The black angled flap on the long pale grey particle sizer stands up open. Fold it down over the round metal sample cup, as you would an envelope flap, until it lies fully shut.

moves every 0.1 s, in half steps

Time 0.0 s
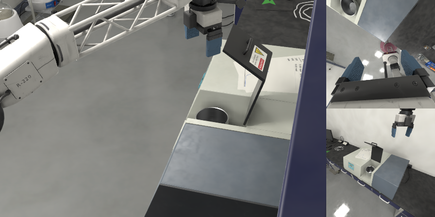C538 R522675539500600500547500412094e401649444

R500500500500500500460
R508504508502496501460
R520510521505492505460
R535518536510484507500
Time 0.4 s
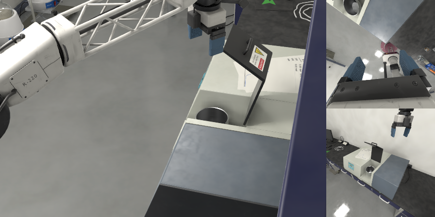C538 R525676542498600503551503414080e403650446

R546522547513478511460
R555526557516474512461
R561532564518472512500
R564534567518472514500
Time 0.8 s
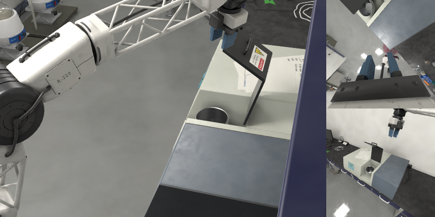C538 R538682555487598513566518427034e417654456

R564536567518472514500
R564538567520470513500
R562536566520470513500
R559540564519472516500
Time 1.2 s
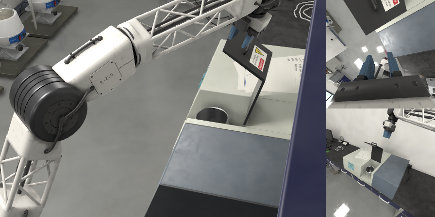C538 R552690570473594523577535447034e436664468

R557542563519472516500
R553544558518472514500
R544540548515476510500
R533530537513482509500
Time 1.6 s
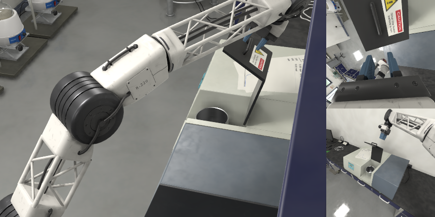C538 R563699581460588527582548467034e454676479

R524524527510488507500
R517516516507492504500
R511510509
R505504505500498500500
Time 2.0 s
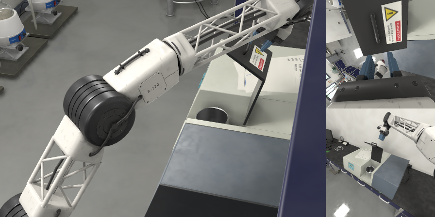C538 R566702584456585529582551474034e460681483

hold
hold
R498500501
R496510514
R492520531
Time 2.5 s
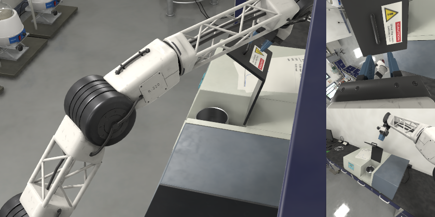C538 R566702586456585528582551474034e460682483

R488532547501498502500
R486538554
R487540551
R490534544
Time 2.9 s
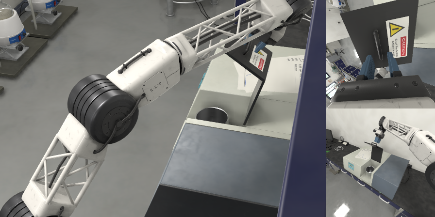C538 R563710596455585528582552475034e461685489

R493526535
R496518524
R497508513
R498504507
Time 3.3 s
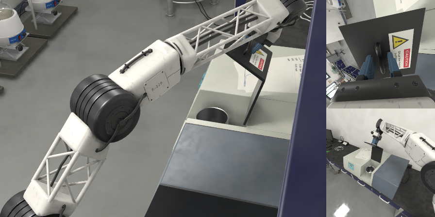C538 R562714602455585528582552475034e462687492

R499502504
R501502502
hold
hold
R500500500500500500473
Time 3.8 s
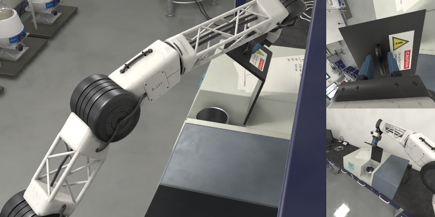C538 R562715602455585528582552475034e462687493

hold
hold
hold
hold
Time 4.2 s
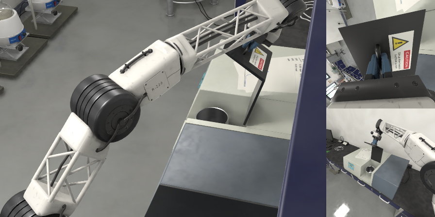C538 R562715602455585528582552475010e462687493

hold
R498500501
R488500503498500494497
R473502507497500488500
R456506512495500481500
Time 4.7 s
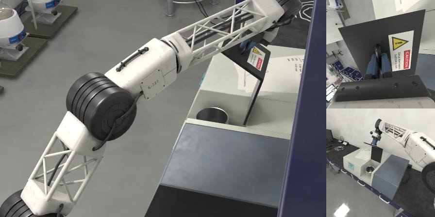C538 R559715603459587527584548474010e459685492

R444512514493500473500
R433518519491500469500
R427524520491500467500
R424530519488500466500
